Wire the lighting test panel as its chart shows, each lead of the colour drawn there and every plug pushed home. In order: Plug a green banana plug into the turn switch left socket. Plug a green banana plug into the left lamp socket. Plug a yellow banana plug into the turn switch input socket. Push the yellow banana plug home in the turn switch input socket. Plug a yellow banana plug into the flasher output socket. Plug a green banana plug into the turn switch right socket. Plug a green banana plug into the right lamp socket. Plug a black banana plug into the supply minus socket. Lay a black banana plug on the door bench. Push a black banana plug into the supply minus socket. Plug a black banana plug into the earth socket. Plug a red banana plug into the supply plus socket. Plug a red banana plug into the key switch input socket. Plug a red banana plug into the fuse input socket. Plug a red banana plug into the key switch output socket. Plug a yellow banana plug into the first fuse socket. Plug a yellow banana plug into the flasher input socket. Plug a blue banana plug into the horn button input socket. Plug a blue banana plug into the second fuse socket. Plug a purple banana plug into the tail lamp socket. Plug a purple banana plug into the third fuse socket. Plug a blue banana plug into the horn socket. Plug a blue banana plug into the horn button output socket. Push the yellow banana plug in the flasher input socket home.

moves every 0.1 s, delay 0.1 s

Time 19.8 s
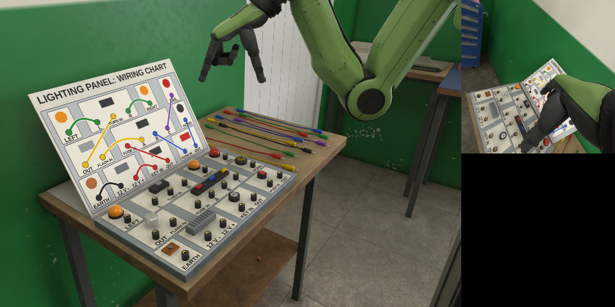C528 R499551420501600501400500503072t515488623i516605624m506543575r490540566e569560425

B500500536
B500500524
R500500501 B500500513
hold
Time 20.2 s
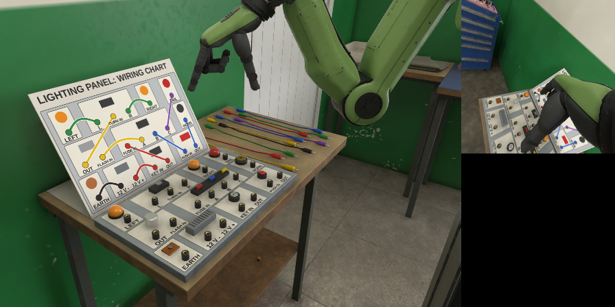C528 R496551408500600501400500493072t515488623i516605624m506543575r490540566e565560419

hold
hold
R500503502500501499500 B500500500
R499507506501502497500t500504501i500496501
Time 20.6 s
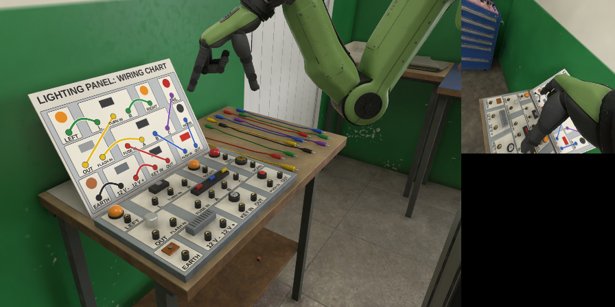C528 R495552408500600502400500493072t515488623i516605624m506543575r490540566e564560419

R498513512502504495500t500509503i500491503m500500499r500500499
R497519518503506492500t500502501i500498501
R497526524503509490500t500504501i500496501
R496531528504511488500t500512502i500487502m500500498r500500498
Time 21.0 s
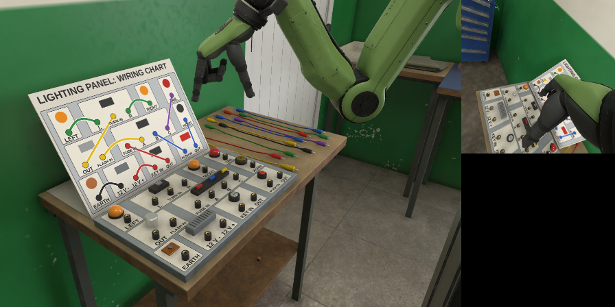C528 R495558414510599504401510500064t515493625i516600625m506543574r490540566e564560423

R498533531504512487500t500502500i500499500m500500501r500500501
R500532532504513487500t500505499i499500498m500500501r500500501
R501531532504513488500t500504498i499502497
R501529532504513488500t500508499
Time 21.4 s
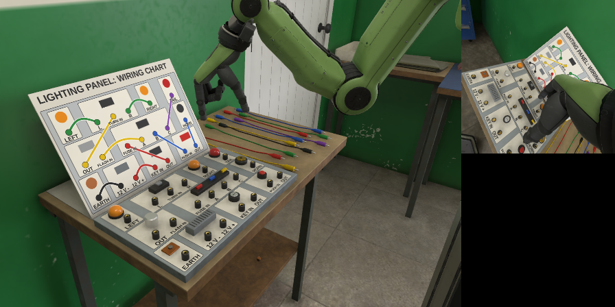C528 R495573427530595506406528520053t515500625i515592627m506543574r490540566e565559433

R502527532504514489500t500503500i500494499
R502526531504514489500t500505500
R504524531504514489500t500505500i500494500
R506522532504515490500t500508500i500495500
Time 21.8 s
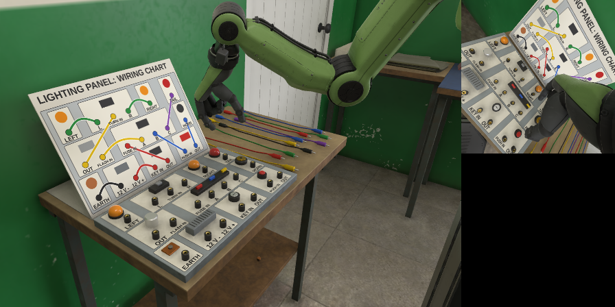C528 R496585441547588503419542540043t515507624i515586625m506543574r490540566e564557440

R507521532505515491500t500504500i500495500
R508521530504515491500t500507500i500495500
R510520529504515491500t500503500i500495500
R512519529505515491500t500506500i500495500
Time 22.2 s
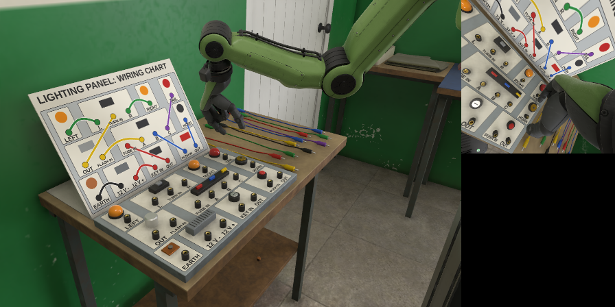C528 R500594454560580496437550559032t515514624i515580625m506543574r490540566e562555447

R513518528505515491500t500508500i500495500
R513517527505515491500t500507500i500492500
R513515526505516492500t500502500i500496500
R514513525505516492500t501515497i502483497m500500498r500500498
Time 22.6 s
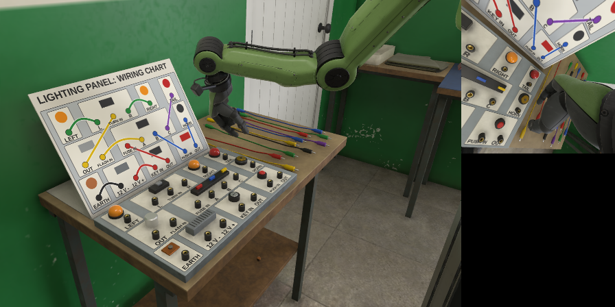C528 R506602466568572486459553574021t515522625i515573625m506543574r490540566e560552451

R516512524506515493500t500504500i500495500m501500500r501500500
R517511523506515493500t500503500m500500501r500500501
R518510522506516493500t500507499i500494499m500501500r500501500
R517508520506516493500t502522493i503478492m500500497r500500497
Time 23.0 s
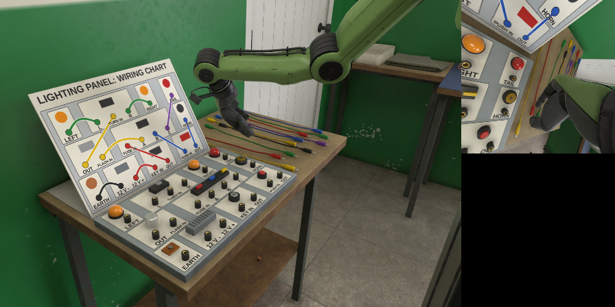C528 R513607476571566475484550585012t515527624i516566625m506543574r490540566e557549455

R518507519507516493500t499498500i499502500m500500501r500500501
R520507518507516493500t499491502m500500501r500500501
R521507516507515493500m500500502r500500502
R520506515508515494500
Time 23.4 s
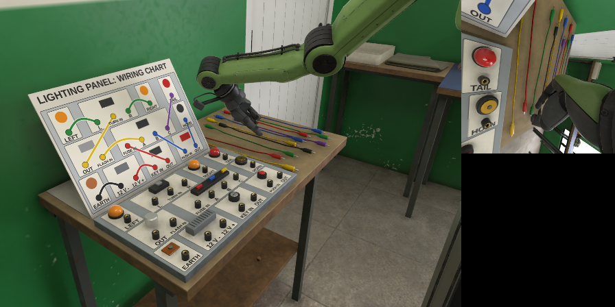C528 R521610484570561463511542590009t515530624i515564625m506544574r490540566e555546458

R520506512509515494500
R521507509509515494500
R521508507509515494500
R521509506509514495500
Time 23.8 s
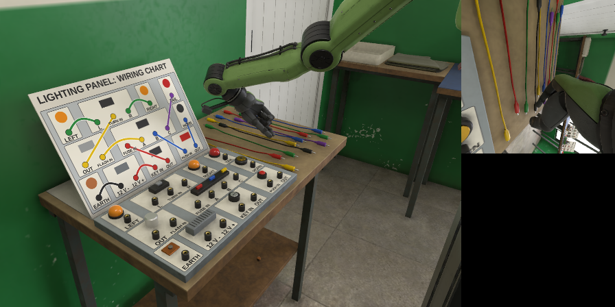C528 R530613489566560455535528589013t515527624i515566625m506544574r490540566e553543460

R521510504510514495500
R520510503511514495500
R518510501510512496500
R515510500509510497500
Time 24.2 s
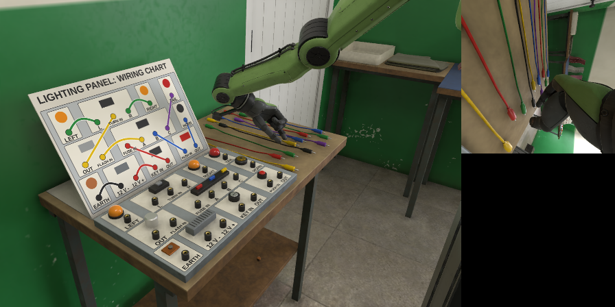C528 R539618491561562451555512583013t515527624i515566625m506544574r490540566e552542461

R512509499508508498500
R510507499507506499500
R507505500504503499500
R504503500502502499500
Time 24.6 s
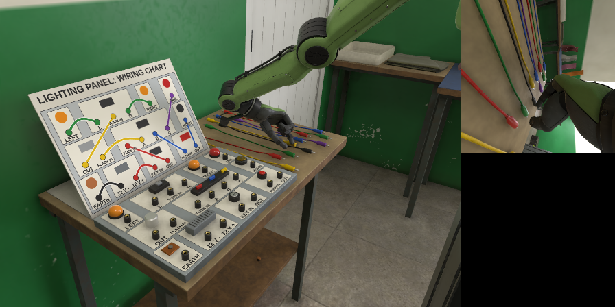C528 R544621491558565451564501577013t515527624i515566625m506544574r490540566e551541460

hold
R500500500
hold
hold
R500501500501500500500t500503500i500499500
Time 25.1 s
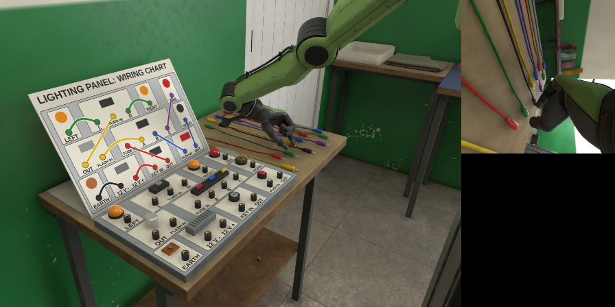C528 R545622491557566451565500576013t515527624i515566625m506544574r490540566e550541460

R500503500501500501500t501508499i501494499m500500498r500500498
R500506499502499502500t500503500i500499500m499500500r500500499
R499508499502499502500t500498500r500500501
R500510499503500503500m500500501r500500501
